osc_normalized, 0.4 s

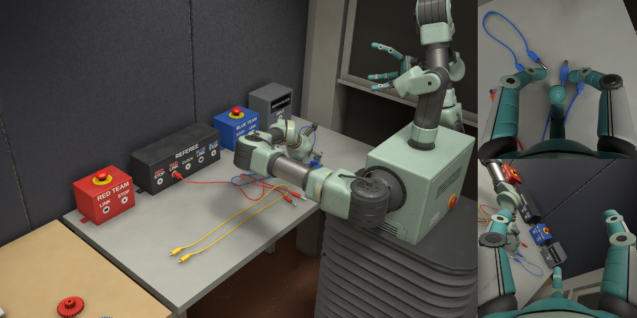R 347 -312 386, 83 56 -7, 54 -76 36, 142, tips 0 -82 147, 71 41 147, -71 41 147. L 497 -199 39, 2 -69 -73, -96 -21 17, 35, tips 0 27 140, 25 -14 146, 18 11 96. Base. Camera -407 1164 1027, 58 -63 -53, -73 -68 1

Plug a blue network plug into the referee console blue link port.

[0.000, 0.000, 0.000, 0.000, 0.000, 0.000, -1.00, 0.000, 0.000, 0.000, 0.000, 0.000, 0.000, 0.000, 0.000, 0.000, -0.016, -0.039, -0.111, 0.000, 0.000, 0.000, 0.50, 0.000, 0.000, 0.000, 0.000, 0.000, 0.000, 0.000, 0.000, 0.000, 0.000, 0.000, 0.000]
